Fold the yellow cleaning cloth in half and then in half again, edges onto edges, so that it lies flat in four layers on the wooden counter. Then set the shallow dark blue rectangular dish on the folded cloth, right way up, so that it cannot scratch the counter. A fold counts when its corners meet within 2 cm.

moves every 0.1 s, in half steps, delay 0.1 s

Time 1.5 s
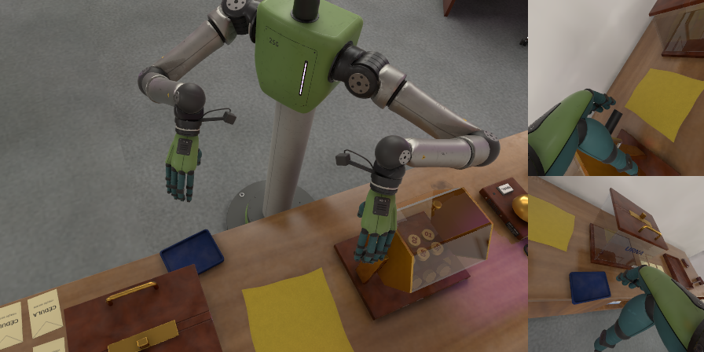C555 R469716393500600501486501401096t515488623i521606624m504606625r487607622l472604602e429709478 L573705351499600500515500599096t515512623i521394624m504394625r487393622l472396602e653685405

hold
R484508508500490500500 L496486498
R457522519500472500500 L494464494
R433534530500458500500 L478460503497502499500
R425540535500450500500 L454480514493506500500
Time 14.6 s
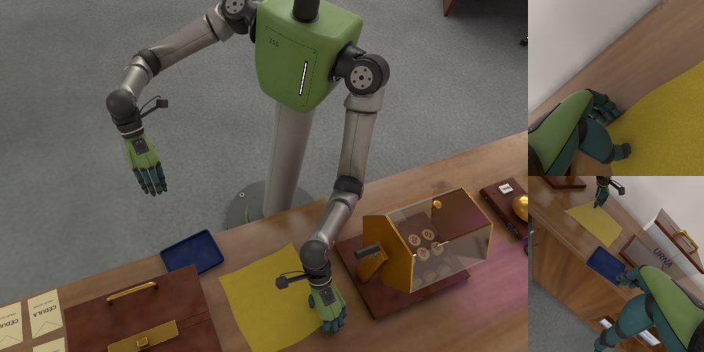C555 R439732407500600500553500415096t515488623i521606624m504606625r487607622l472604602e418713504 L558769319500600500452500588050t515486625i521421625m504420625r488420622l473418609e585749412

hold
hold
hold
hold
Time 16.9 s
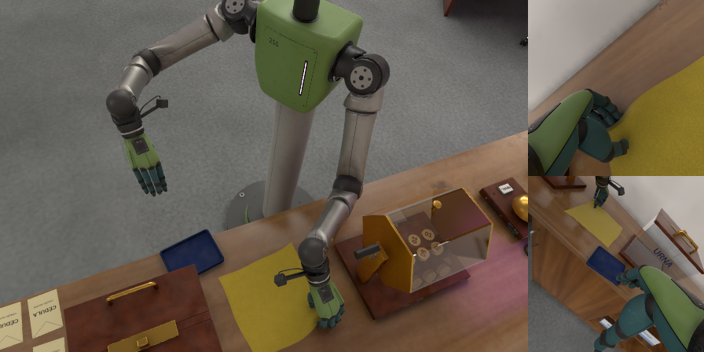C555 R439732407500600500553500415096t515488623i521606624m504606625r487607622l472604602e418713504 L556769321500600500452500588031t515478624i521430626m504434625r488433622l473431609e585750414

L496508508t500496500i500507499m500505500r500505500l500505500
L497508509t500496500i500506500m500505500r500505500l500505500
L498508508t501497500i500504500m500505500r500505500l500505500
L497508507t501497501i500504500m500505500r500505500l500505500
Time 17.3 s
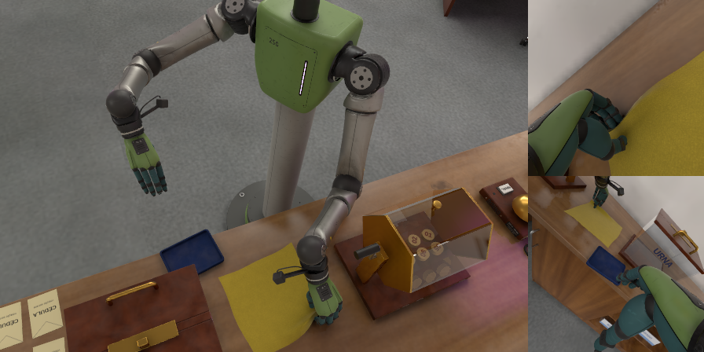C555 R439732407500600500553500415096t515488623i521606624m504606625r487607622l472604602e418713504 L556769323500600500452500588019t514472624i521436626m504440625r488439622l473438609e584751415

L497508507t500497501i500506500m500505500r500505500l500505500
L497508509t501496501m500505500r500505500l500505500
L498508508t501496500i500506500m500505500r500505500l500505500
L497508507t500495500i500506500m500505500r500506500l500505500
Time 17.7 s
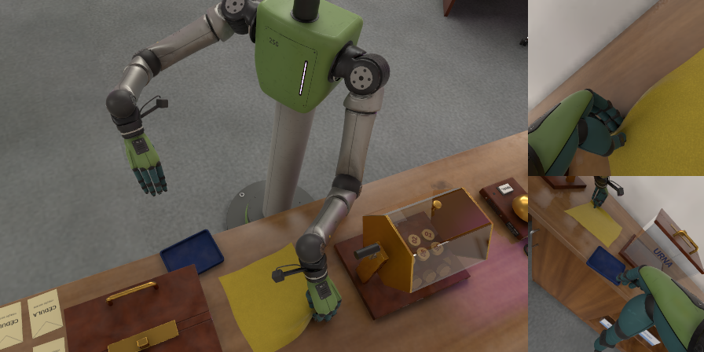C555 R439732407500600500553500415096t515488623i521606624m504606625r487607622l472604602e418713504 L555769324500600500452500588008t515466624i521441626m504446625r488446622l473444609e584751415

L497510507t500495500i500507499m500505500r500506500l500505500
L497510507503500501500t500495500i499508499m500505500l500505500
Lt500494500i499508499
Lt500493500i500507498m500502499
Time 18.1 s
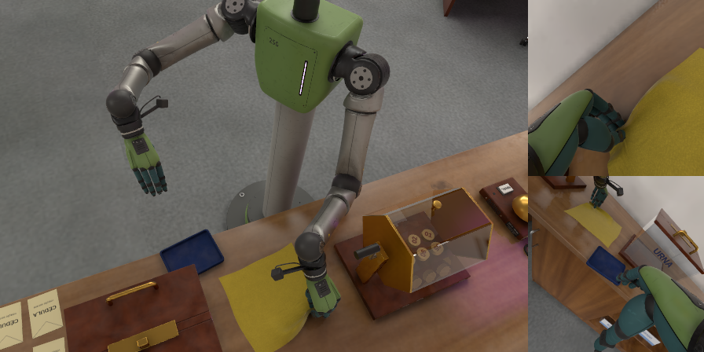C555 R439732407500600500552500415096t515488623i521606624m504606625r487607622l472604602e418713504 L555769325500600500452500588000t515464625i521447626m504450627r488452622l472450609e584751415

Lt501489497i500507498m500505498
Lt503472488i498516494m501511495
Lt506458476i496524488m502515492
L499510503t507454472i496526486m502516491
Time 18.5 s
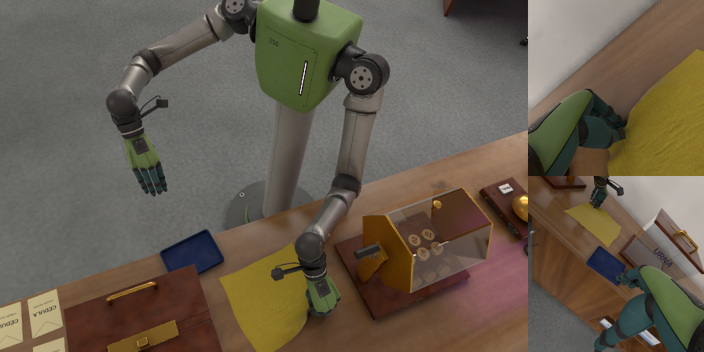C555 R439732407500600500553500415096t515488623i521606624m504606625r487607622l472604602e418713504 L555769325500600500452500588000t515462625i521449626m504450627r488453622l473451609e584751415

hold
hold
hold
hold
L496498505495500496500
